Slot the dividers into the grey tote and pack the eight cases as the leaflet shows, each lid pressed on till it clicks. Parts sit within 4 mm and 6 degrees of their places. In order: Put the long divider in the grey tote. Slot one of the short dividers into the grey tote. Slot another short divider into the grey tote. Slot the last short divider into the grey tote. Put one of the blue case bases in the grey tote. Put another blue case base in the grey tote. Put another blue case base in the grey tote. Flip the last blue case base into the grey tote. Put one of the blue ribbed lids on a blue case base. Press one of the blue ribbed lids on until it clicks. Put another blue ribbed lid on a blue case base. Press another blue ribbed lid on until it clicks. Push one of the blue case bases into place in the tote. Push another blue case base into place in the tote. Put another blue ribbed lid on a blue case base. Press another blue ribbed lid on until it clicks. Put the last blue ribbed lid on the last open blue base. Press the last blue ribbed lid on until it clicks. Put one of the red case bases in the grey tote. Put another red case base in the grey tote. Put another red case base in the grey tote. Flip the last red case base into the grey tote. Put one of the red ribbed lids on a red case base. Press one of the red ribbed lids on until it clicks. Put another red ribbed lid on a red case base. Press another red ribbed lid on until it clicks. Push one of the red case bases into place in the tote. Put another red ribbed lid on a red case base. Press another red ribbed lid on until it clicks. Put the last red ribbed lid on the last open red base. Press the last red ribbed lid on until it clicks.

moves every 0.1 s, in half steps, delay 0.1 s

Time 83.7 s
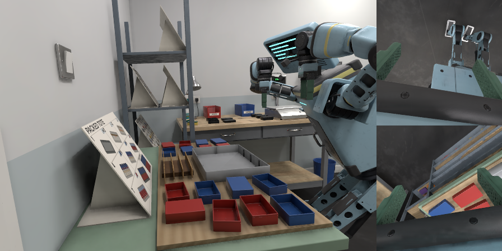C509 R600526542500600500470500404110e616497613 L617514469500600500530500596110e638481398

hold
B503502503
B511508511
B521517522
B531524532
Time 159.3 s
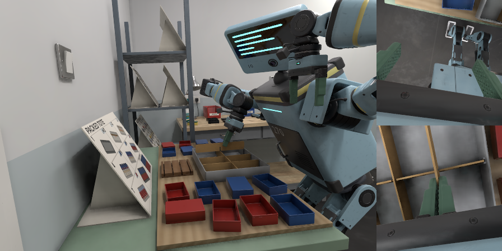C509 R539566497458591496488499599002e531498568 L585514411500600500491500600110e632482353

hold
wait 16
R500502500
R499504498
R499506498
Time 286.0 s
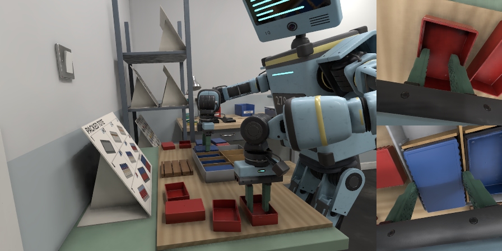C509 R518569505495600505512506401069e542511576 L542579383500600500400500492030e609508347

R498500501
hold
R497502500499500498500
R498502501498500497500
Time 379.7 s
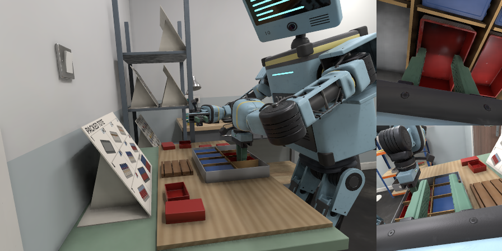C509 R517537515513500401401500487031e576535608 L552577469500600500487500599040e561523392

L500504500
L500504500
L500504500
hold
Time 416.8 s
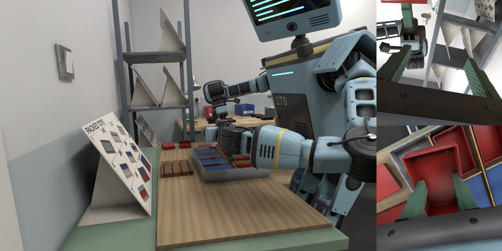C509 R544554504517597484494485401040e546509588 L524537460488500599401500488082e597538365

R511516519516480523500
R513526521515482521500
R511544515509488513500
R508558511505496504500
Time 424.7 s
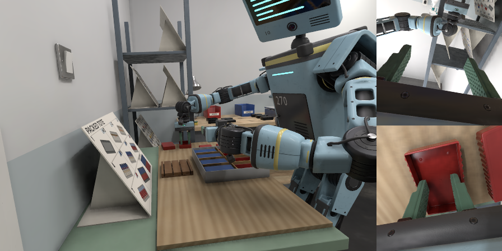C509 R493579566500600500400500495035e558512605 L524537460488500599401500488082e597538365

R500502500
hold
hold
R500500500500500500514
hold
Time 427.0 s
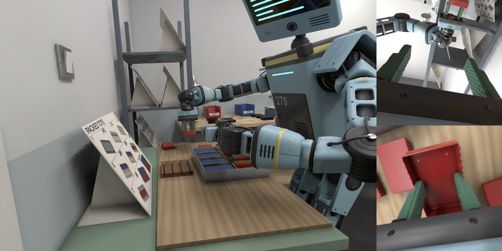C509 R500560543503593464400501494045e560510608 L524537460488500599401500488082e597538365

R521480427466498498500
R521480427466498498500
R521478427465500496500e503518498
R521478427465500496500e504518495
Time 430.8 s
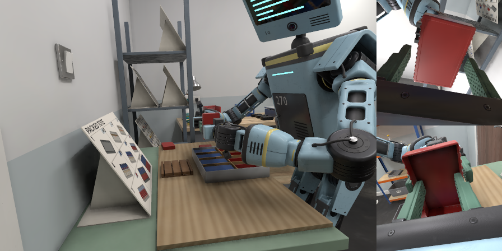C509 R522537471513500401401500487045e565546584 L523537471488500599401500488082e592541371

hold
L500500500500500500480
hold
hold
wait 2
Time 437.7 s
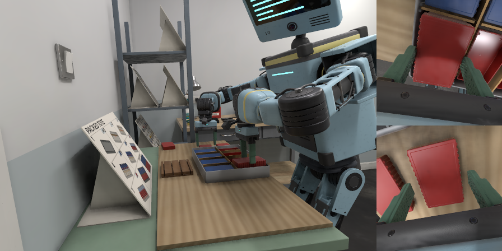C509 R521574536500600499400500490083e557512604 L554568449505600493487507599069e567515377

L498504501
hold
L500504500
hold
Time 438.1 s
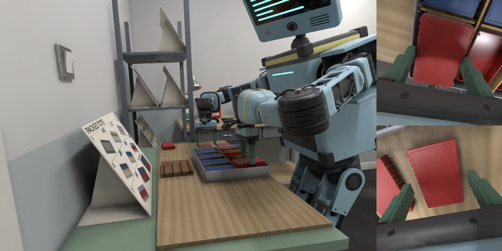C509 R521574536500600499400500490083e557512604 L554569449505600493487507599069e567515377

L500502500
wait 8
L502500499
hold
hold
L502502499
hold
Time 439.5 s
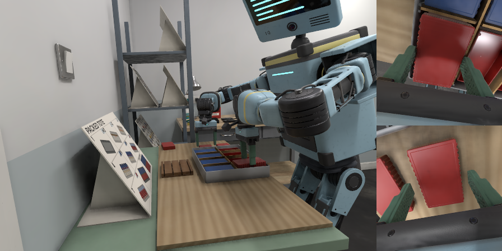C509 R521574536500600499400500490083e557512604 L554569449505600493487507599069e567515377

L502502499502502499500
L502502499503502500500
hold
L500502500502500503500
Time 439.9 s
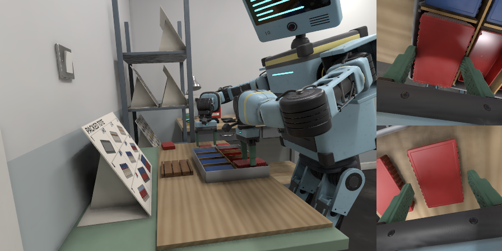C509 R521574536500600499400500490083e557512604 L554570449505600494488506599069e568516376

L500502500502500503500
L502502499504500502500
L502502499505500504500
L502502499505500504500
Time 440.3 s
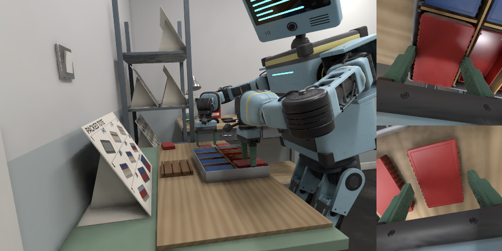C509 R521574536500600499400500490083e557512604 L555570449503600496488504599069e569516375

L502504499502500503500
L500504500501500502500
hold
hold
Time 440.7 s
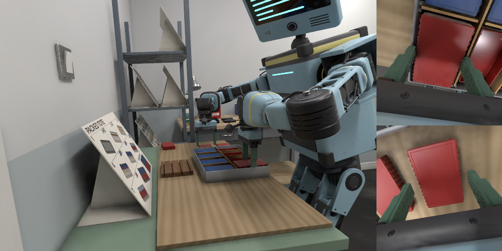C509 R521574536500600499400500490083e557512604 L555571449501600499488501599069e570516374

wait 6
L498502501501500502514
L498502501501500502506
hold
L500502500502500499500
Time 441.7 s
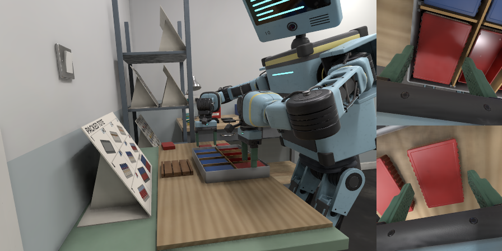C509 R522574536500600499400500490083e557512604 L555571449500600499488501599075e570516374

hold
hold
L500502500500500500491
L502502499501500502473
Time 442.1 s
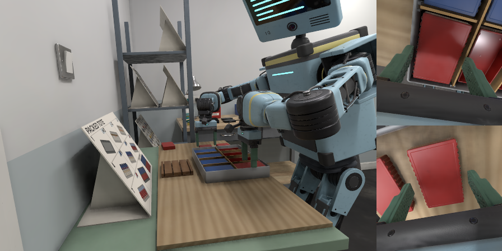C509 R522574536500600499400500490083e557512604 L555571449500600499487501599066e570516374

L503500500503502500500
L504500499502502499484
L503504500
L503506500501502502500
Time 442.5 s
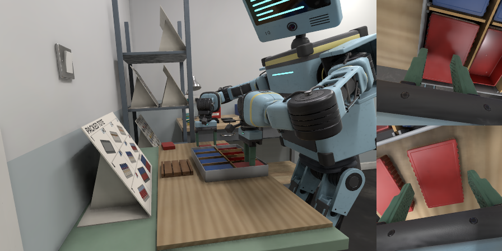C509 R521574536500600499400500490083e557512604 L555571449500600500488500599036e571516373

L501508502
L500508500500500500500
L500508500
L499508498
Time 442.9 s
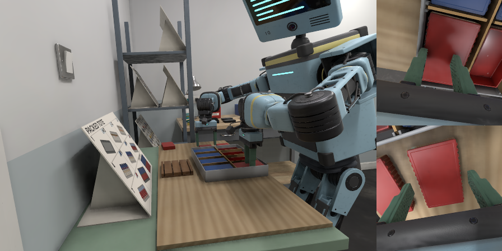C509 R521574536500600499400500490083e557512604 L555572449500600500489500599036e571517373

L500512500
L500512500
L500512500
L500516500
L500518500
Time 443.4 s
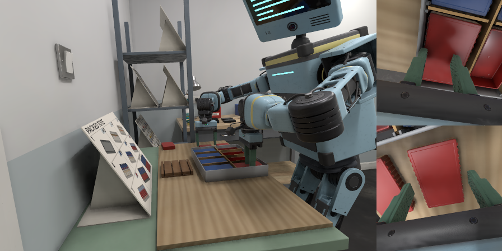C509 R522574536500600499400500490083e557512604 L555573449500600500489500599036e571518373

L500520500
R497500500
L499522498
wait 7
L502520499
L502516499
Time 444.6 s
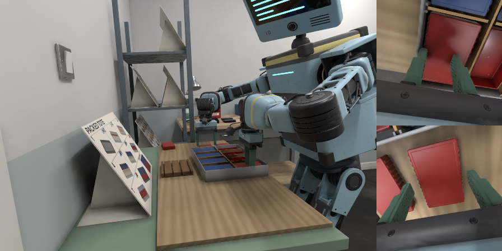C509 R522574536500600499400500490083e557512604 L555573449500600500489500599036e571518373

L502510499
L500502500
L500494500
L500484503
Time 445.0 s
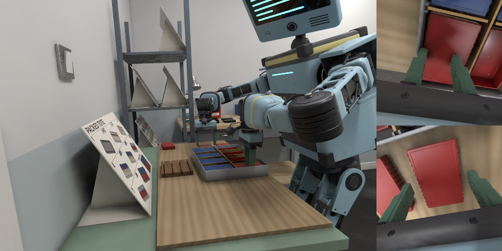C509 R521574536500600499400500490083e557512604 L555573449500600500489500599036e571518373

L499468506
L500456503500500500505e490472500
L497452485500496500500
L496452464500490500514
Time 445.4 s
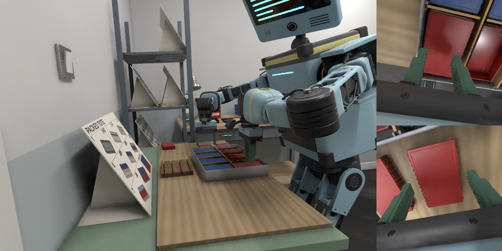C509 R521574536500600499400500490083e557512604 L555567449500600500489500599041e570514373

L492464439502482499500
L488472422502476499514
L486478413499474498500
L488478415499474498513
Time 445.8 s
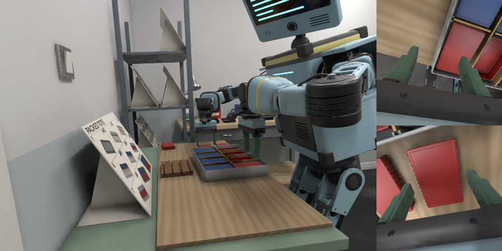C509 R521574536500600499400500490083e557512604 L553558437500600501476499597069e578508363

L485476415500474500500
L485476415500474500513
L486476413499474498500
L488476415499476498511
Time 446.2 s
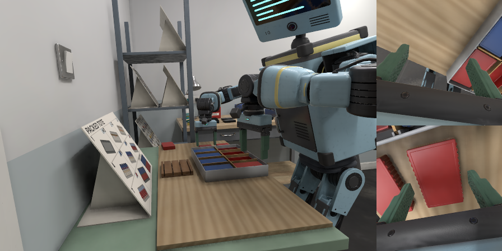C509 R521574536500600499400500490083e557512604 L550553418500600501458499591095e592503353

L488478422498478501500
L491480433498480501504
L493486450500484500500
L496492468500490500500
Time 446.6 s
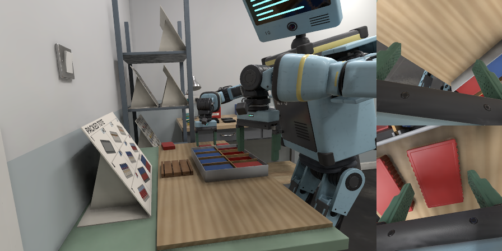C509 R521574536500600499400500490083e557512604 L547548401500600500443500582110e603499347

hold
L499500496
L500500500
hold
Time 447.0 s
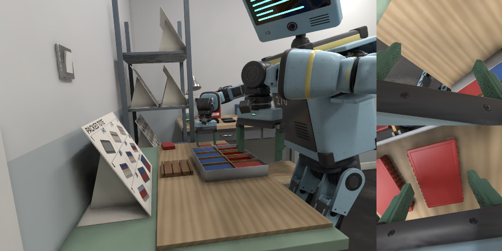C509 R521574536500600499400500490083e557512604 L547547397500600500439500579110e606498346

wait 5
R500502500
R500506500
R500510500
R500512500
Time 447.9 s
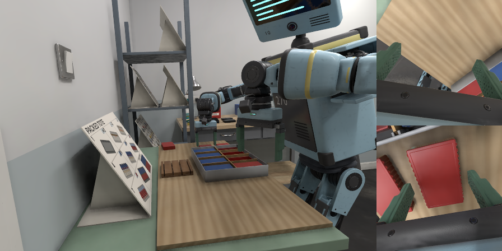C509 R521575536500600499400500490083e557512604 L547546397500600500439500580110e605498347

R500512500
R503510500
R503508500
hold
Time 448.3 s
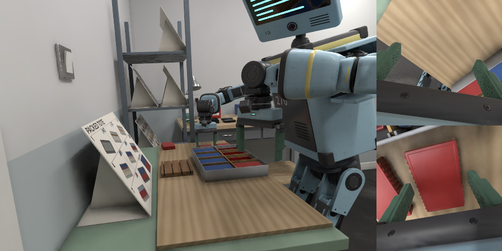C509 R521577536500600499400500490083e558513604 L547547397500600500439500580110e605498347

R500502500
hold
hold
R500500500500500500479
hold
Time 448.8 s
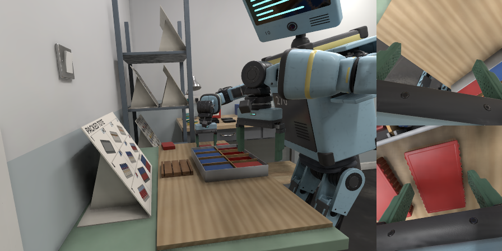C509 R522578536500600499400500490075e558513604 L547547397500600500439500580110e605498347

hold
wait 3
R500492500
R502480499
R502466499
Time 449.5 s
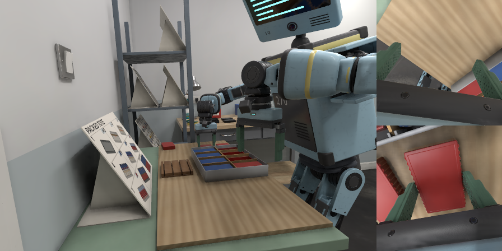C509 R522576536500600499400500490069e558512604 L547547397500600500439500580110e605498347

R500456500
R497450500
R500452497502498499500
R505460489502488499500
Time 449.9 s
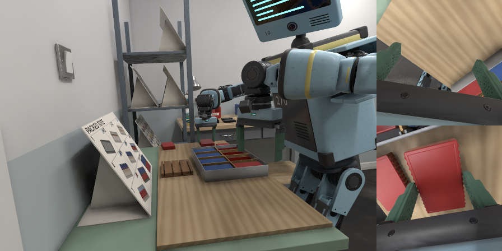C509 R522568536500600499400500490069e557509605 L547546397500600500439500580110e605498347

R512468479500478500500
R516482471500470503500
R521494467498466501500
R521502467498466501500e487496485
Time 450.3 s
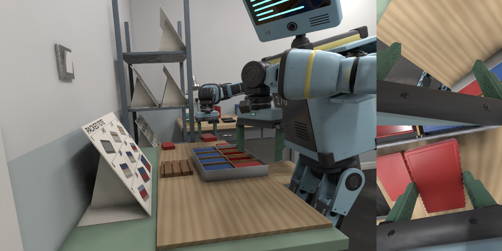C509 R524561532499600500403499476069e555507603 L547547397500600500439500580110e605498347

R519502469498468501500
R519500469498466501500
R519500469498466501500 L500500500500498500500
R519500469500466503500 L500500500
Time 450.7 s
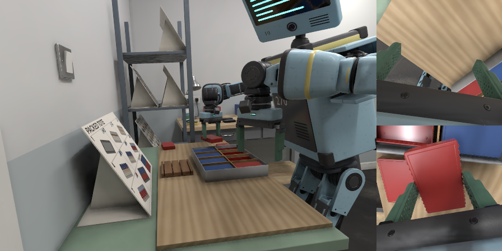C509 R528561525499600498413498451069e552507599 L547547397500600500439500580110e605498346

R521500467501466502500
R521500467500466500500
R522500469498468501500
R522500469498468501500
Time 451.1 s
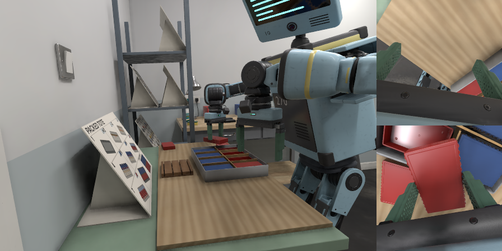C509 R533561517498600498430497428069e548508593 L547547397500600500439500579110e605498347

R522500469498466501500
R521500467500466503500
R521500467500466503500
R521498467498466501500
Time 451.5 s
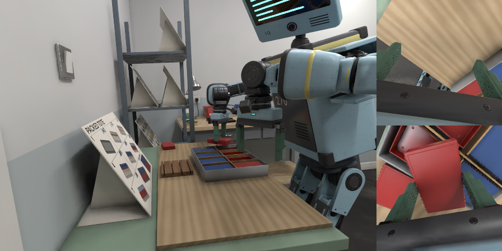C509 R537561511497600497448496415069e546508589 L547547397500600500439500579110e605498347

R519498469498466501500
R519500469498466501500
R519500469500466503500
R519500469501468502500
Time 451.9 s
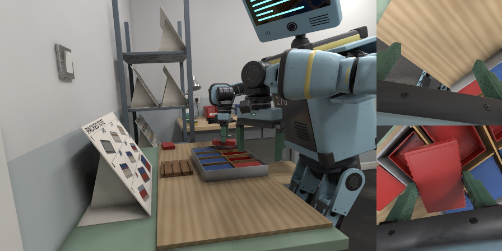C509 R541561504497600495472494404069e544508584 L547547397500600500439500579110e605498347

R520500466500468500500
R520500466498466501500
R519500469498466501500
R517506473498472501500
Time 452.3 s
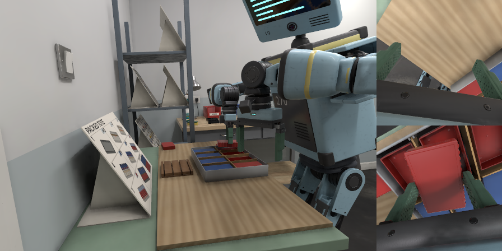C509 R546561497497600494497494400069e541509577 L547547397500600500439500579110e605498346

R515514479498478501500
R509520489500488500500
R504522495
R500520500
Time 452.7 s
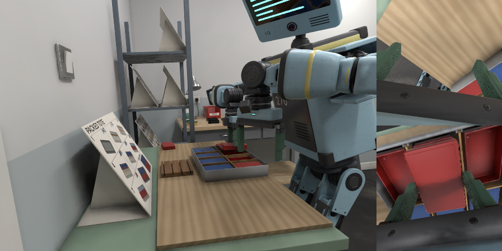C509 R549564492498600493514494401069e540510572 L547547397500600500439500579110e605498346

R498516501
R498510501
R500506500
hold
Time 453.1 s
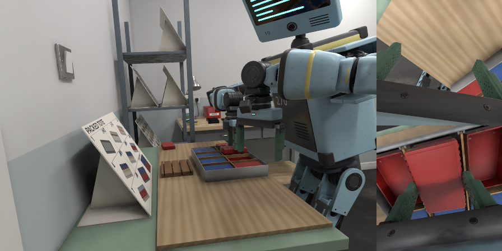C509 R549567492498600493514494401069e541512572 L547547397500600500439500579110e605498347

hold
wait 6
R500502500
hold
R502502499
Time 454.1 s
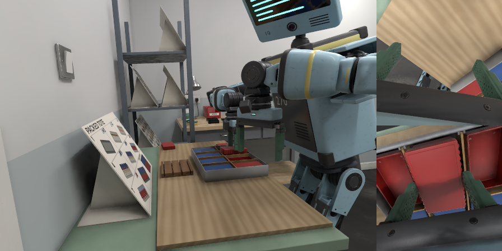C509 R549568492498600493514494401069e541512572 L547547397500600500439500579110e605498347

R503504500498498501500
hold
R501504502500500500500
R500504500
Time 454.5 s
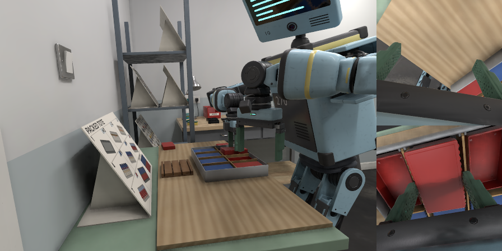C509 R549569492497600493515493401069e541513573 L547547397500600500439500579110e605498347

R500504500
R500504500
hold
hold
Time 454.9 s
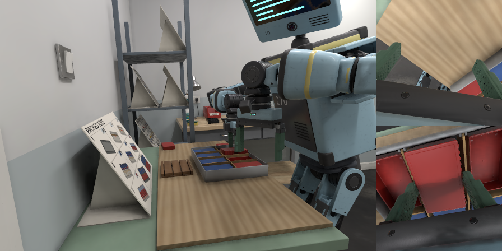C509 R549569492497600493515493401069e541513572 L547547397500600500439500579110e605498347

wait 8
R499500498
hold
R500500497
R500500497
R499502498
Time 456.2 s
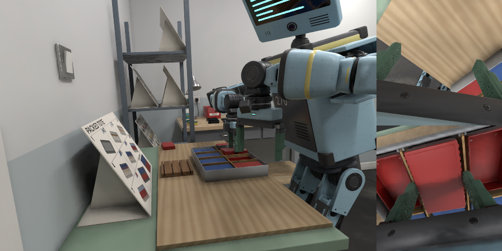C509 R549570492497600493515493401069e541513572 L547547397500600500439500579110e605498347

R499502498502500499500
R499502498504500499500
R499500498504500499500
R499502498503500498500
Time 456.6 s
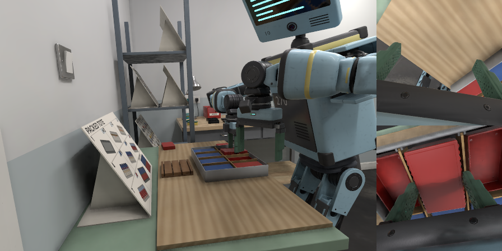C509 R549570491498600495515495401069e541513571 L547547397500600500439500579110e605498347

R499502498503500498500
R499504498506500498500
R499502498506500498500
R500502500
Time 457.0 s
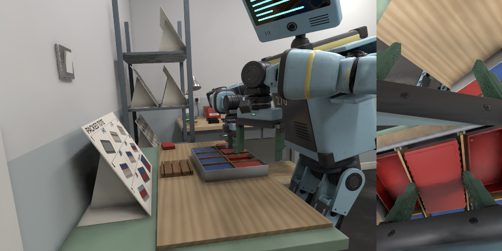C509 R548571491500600498515498401069e540513569 L547547397500600500439500579110e605498347

R500502500502500499500
R503502500502500499500
R503502500
hold
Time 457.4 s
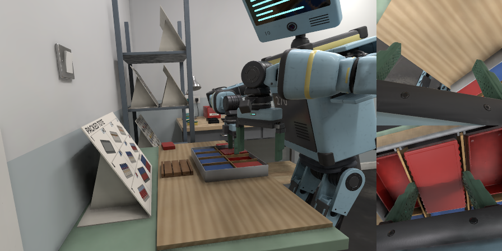C509 R549571491501600500514500401069e540513568 L547547397500600500439500579110e605498347

R501500502
hold
hold
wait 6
R500500500500500500514
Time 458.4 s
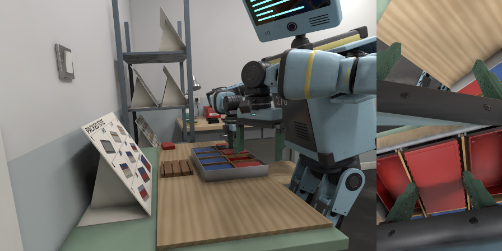C509 R549571491501600500514500401069e540513568 L547547397500600500439500579110e605498347

R500500500500500500506
hold
hold
hold
